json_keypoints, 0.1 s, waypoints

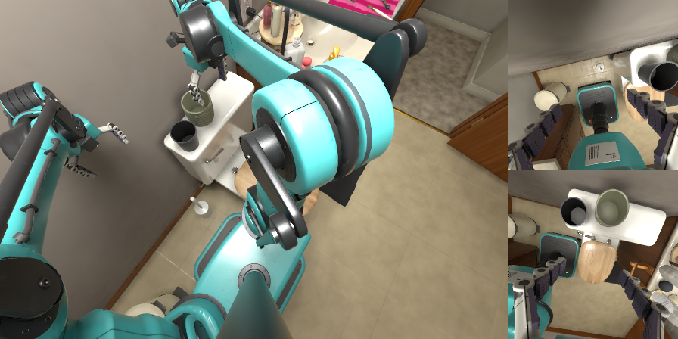R 368 -373 308, 0 0 -100, 0 -100 0, 100. L 514 -45 240, 0 0 -100, 0 -100 0, 116. Camera 4 -49 864, 20 -30 -93, -84 -55 0
{"right": {"points": [368.3, -373.6, 427.8, 368.2, -313.2, 307.9, 368.0, -433.6, 307.8]}, "left": {"points": [513.9, -45.5, 360.1, 513.7, -113.3, 240.0, 513.8, 22.7, 240.3]}}

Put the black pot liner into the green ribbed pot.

{"right": {"points": [399.4, -344.1, 406.0, 399.3, -303.6, 286.1, 399.3, -384.4, 286.0]}, "left": {"points": [513.7, -45.4, 359.5, 513.5, -113.2, 239.5, 513.6, 22.8, 239.6]}}
